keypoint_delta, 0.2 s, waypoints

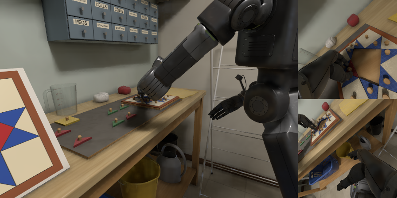R 355 314 862, -71 45 -54, -36 42 83, 96, tips 15 -12 123, 21 106 124, 4 106 125, -13 107 122, -28 104 102. L -19 262 991, 0 100 0, 83 0 -56, 11, tips 15 -29 125, 15 -67 125, 7 -43 72, -10 -40 64, -22 -40 58. Base. Camera 305, 0 26 97, 100 1 0

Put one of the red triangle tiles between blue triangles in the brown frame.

L500500500504500498496500503t500500500i500502500m500499502r500500501l501501502 B500500500
